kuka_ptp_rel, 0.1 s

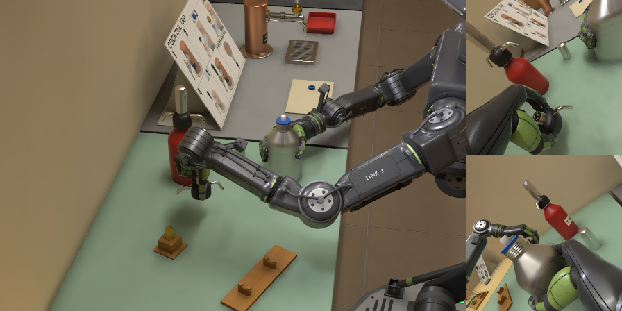R joints 34 28 -59 109 -145 17 -86, 440 105 89, -12 98 -14, 99 12 0, 67, tips 15 6 124, 21 87 125, 4 88 125, -12 89 122, -27 94 107. L joints 64 39 -38 63 84 -85 -50, 593 290 82, -1 0 -100, -48 88 0, 41, tips 15 -17 124, 24 -73 126, 6 -73 125, -10 -42 57, -22 -42 51. Torso joints 355. Base. Camera 25 1679 1226, 27 -77 -57, -95 -31 -2

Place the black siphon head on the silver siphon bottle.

R: GRIP(51.5)
L: PTP_REL {A1 -0.05, A2 0.20, A3 0.10, A4 0.69, A5 -0.12, A6 0.06, A7 0.98}
L: GRIP(25.9)
L: SET_thumb({thumb_x 1.0, thumb_y -1.3, thumb_z -0.1})
L: SET_middle({middle_x 0.0, middle_y 0.9, middle_z 0.1})
